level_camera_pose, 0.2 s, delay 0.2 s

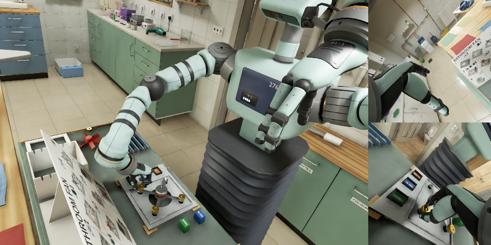R -62 606 583, -1 100 0, 89 1 45, 10, tips 13 23 105, 13 55 106, 5 36 62. L 152 144 262, 0 100 0, 76 0 65, 81, tips 13 10 103, 18 -89 104, 3 -90 105. Base. Camera 1512, 7 51 86, 99 -14 0
R484652396499600500589501545010t500500500i500500500m500500500 L538536315500600500576500565081t500500500i500500500m500500500 B500500500

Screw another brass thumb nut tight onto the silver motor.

R484652396500600500600500509000t504533485i506468484m500500497
